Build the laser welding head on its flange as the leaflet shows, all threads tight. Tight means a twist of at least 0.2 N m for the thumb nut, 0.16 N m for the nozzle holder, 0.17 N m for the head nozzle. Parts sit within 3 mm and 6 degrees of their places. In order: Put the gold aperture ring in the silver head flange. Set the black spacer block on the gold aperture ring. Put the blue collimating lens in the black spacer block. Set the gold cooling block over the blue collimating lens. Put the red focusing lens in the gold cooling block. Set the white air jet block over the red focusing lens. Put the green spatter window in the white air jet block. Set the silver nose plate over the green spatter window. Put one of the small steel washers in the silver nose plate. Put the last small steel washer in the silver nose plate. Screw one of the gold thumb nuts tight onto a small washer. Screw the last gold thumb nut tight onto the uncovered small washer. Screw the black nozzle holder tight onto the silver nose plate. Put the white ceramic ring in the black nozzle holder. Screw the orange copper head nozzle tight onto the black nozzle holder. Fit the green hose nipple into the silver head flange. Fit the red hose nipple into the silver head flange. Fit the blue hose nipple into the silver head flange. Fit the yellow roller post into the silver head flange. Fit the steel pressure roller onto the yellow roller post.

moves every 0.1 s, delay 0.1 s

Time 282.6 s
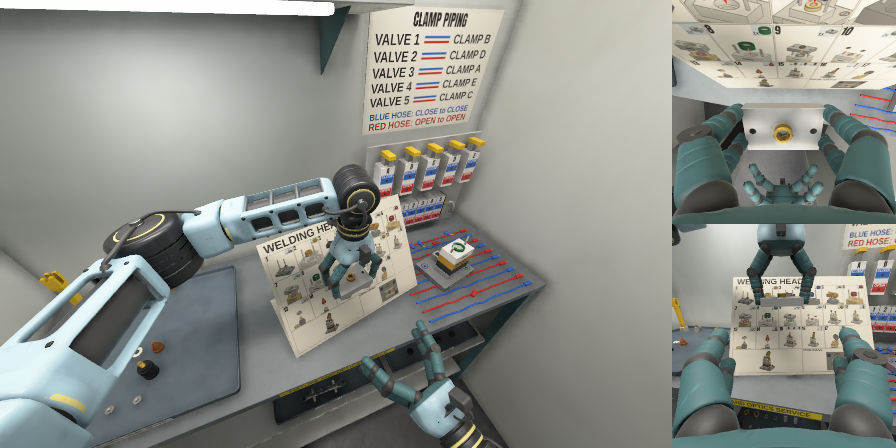C538 R529618301449493586586500551111t519434631i519566631m481566631r481434631e593605187 L509604332501600502585499553077t519545631i519452631m481453631r481546632e436561309

B508489500
B514480500
B520472500
B526464500
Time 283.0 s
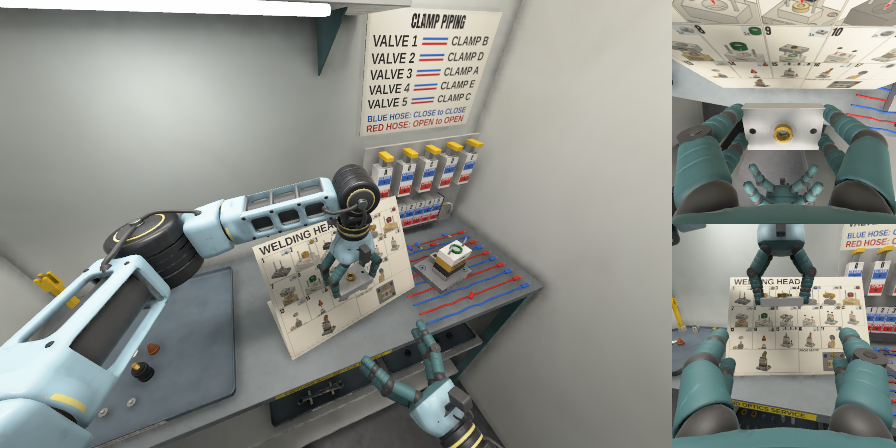C538 R530618301449493586586500551111t519434631i519566631m481566631r481434631e595605188 L509604333501600502585498553077t519545631i519452631m481453631r481546632e438561310

B530458500
B534453500
B537449500
B539446500
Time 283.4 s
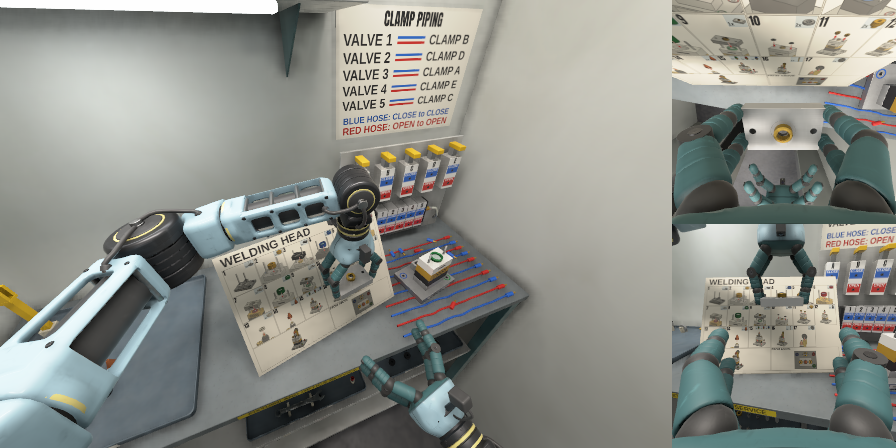C538 R529618301449493586586500551111t519434631i519566631m481566631r481434631e597605190 L509604333501600502585498553077t519545631i519452631m481453631r481546632e440561311

B540444500
B541443500
B540443500
B539446500
